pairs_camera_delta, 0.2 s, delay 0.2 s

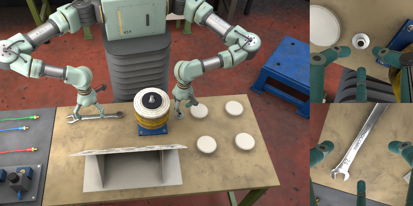R -304 40 1296, -1 62 78, 10 78 -62, 100, tips 0 -58 147, 50 29 146, -50 29 146. L 124 10 1293, -1 60 80, -46 71 -54, 42, tips 0 29 146, 25 -15 147, -25 -14 146. Base. Camera 1936, 0 -59 -80

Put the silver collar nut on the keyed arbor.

R: grip=+1 thumb thumb_x=+0 thumb_y=+0 thumb_z=+0 index index_x=+1 index_y=+0 index_z=+0 middle middle_x=+0 middle_y=+0 middle_z=+0 | L: position x=-1 y=+35 z=+47 rotation rx=+0.5 ry=+0.5 rz=+0.3 grip=+1 thumb thumb_x=+0 thumb_y=+0 thumb_z=+0 index index_x=+0 index_y=+0 index_z=+0 middle middle_x=+0 middle_y=+0 middle_z=+0
